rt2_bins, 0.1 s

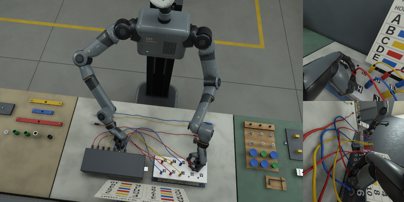R 643 -170 48, 72 -1 -70, 15 98 14, 0, tips 16 35 123, 24 56 125, 6 45 63, -14 43 56. L 707 240 101, 39 -60 -70, -74 -66 16, 1, tips 16 -33 107, 25 -57 109, 6 -45 63, -14 -43 56. Base. Camera 965 23 1394, -44 -3 -90, -12 99 3

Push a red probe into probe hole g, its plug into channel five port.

0 130 129 128 128 128 128 255 125 128 128 128 128 128 128 128 128 128 128 128 128 128 128 128 128 128 255 128 128 128 128 128 128 128 128 128 128 128 128 128 128 128
